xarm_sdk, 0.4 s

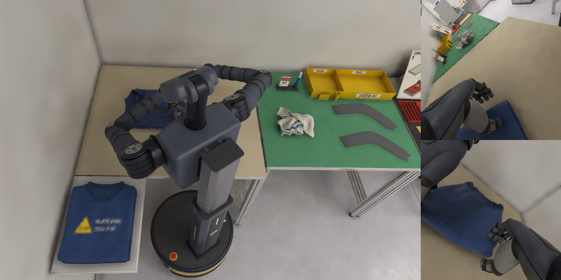R 525 -270 51, 9 14 -99, 57 81 16, 49, tips 14 15 124, 21 79 125, 4 79 126, -13 80 121, -28 82 109. L 362 -158 50, 7 9 -99, 57 81 11, 49, tips 15 -15 125, 21 -79 125, 4 -79 125, -13 -80 122, -27 -81 109. Base. Camera -466 408 1338, 41 -39 -82, -60 -80 9
right.set_servo_cartesian([524.8, -270.3, 50.6, 170.5, -0.1, 145.0])
right.set_gripper_position(435)
right.move_thumb(14.4, 14.8, 124.4)
right.move_index(21.2, 78.9, 125.3)
right.move_middle(3.7, 79.0, 125.6)
right.move_ring(-12.6, 79.7, 121.4)
right.move_little(-27.8, 81.6, 109.5)
left.set_servo_cartesian([362.5, -157.5, 49.8, 173.6, 0.1, 145.0])
left.set_gripper_position(437)
left.move_thumb(14.5, -14.9, 124.5)
left.move_index(21.2, -79.1, 125.4)
left.move_middle(4.2, -79.4, 125.2)
left.move_ring(-12.9, -79.6, 121.8)
left.move_little(-27.5, -81.2, 109.2)
base.move(0.0, 0.0, 0.0)

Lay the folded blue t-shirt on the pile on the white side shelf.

right.set_servo_cartesian([524.4, -269.1, 44.8, 170.6, -0.1, 145.0])
right.set_gripper_position(438)
right.move_thumb(14.5, 14.5, 124.4)
right.move_index(21.2, 79.1, 125.3)
right.move_middle(3.7, 79.1, 125.6)
right.move_ring(-12.6, 79.5, 121.5)
right.move_little(-27.4, 81.1, 109.1)
left.set_servo_cartesian([362.4, -156.8, 44.5, 173.2, 0.1, 145.0])
left.set_gripper_position(440)
left.move_thumb(14.6, -14.7, 124.5)
left.move_index(21.1, -78.9, 125.4)
left.move_middle(4.2, -79.1, 125.2)
left.move_ring(-12.8, -79.4, 121.8)
left.move_little(-27.4, -81.2, 109.2)
base.move(0.3, 0.0, 0.0)
